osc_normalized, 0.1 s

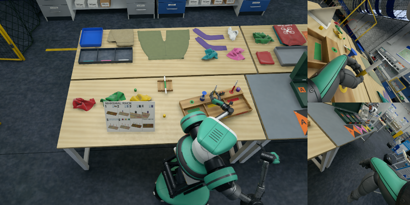R 451 -168 256, 0 0 -100, 100 0 0, 96, tips 15 -12 123, 21 106 124, 4 106 125, -13 107 122, -28 104 102. L 425 526 141, 26 97 1, 97 -26 -2, 8, tips 15 -36 124, 23 -59 125, 6 -59 124, -10 -43 56, -22 -42 51. Base. Camera -443 -362 1725, 17 51 -84, 95 -31 0

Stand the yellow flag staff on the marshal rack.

[0.000, 0.000, 0.000, 0.000, 0.000, 0.000, -1.00, 0.000, 0.000, 0.000, 0.000, 0.000, 0.000, 0.000, 0.000, 0.000, 0.000, 0.000, 0.000, 0.000, 0.000, 0.000, 0.000, 0.004, -0.013, -0.004, -0.004, 0.000, 1.00, 0.000, 0.000, 0.000, 0.000, 0.000, 0.000, 0.000, 0.000, 0.000, 0.000, 0.000, 0.000, 0.000, 0.000, 0.000, 0.000, 0.000, 0.000]
